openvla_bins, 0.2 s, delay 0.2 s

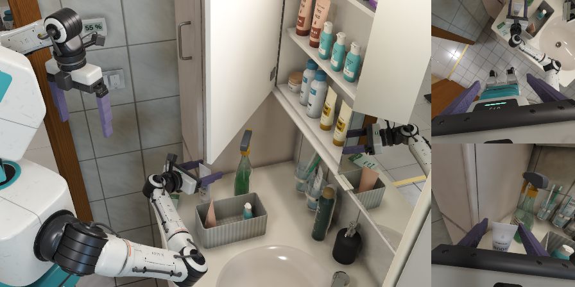R -22 90 1536, 64 -17 75, 74 42 -53, 82. L -325 -50 1100, 0 78 63, 88 30 -36, 128. Camera 1170, 0 -78 -63

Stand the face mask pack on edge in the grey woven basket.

110 133 108 128 125 128 172 128 128 128 128 128 128 255
